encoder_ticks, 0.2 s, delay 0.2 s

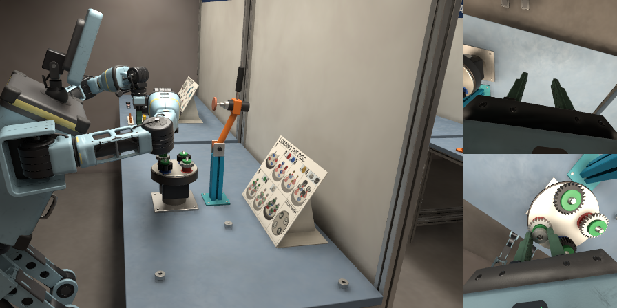R joints 124 1 -80 79 -87 101 33, 488 64 212, 1 1 -100, 71 -70 0, 30. L joints 132 63 -82 112 -76 106 -137, 445 327 254, 0 -1 -100, 13 99 -1, 48. Torso joints 390. Base. Camera 118 -1413 719, 39 86 -32, 92 -39 6
3455,2057,1139,2945,1058,3193,2427,30,3555,2770,1110,3319,1183,3253,493,48,390,0,0,2048

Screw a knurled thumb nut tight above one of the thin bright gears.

3453,2059,1142,2948,1056,3193,2313,25,3555,2770,1110,3319,1183,3253,493,48,390,0,0,2048
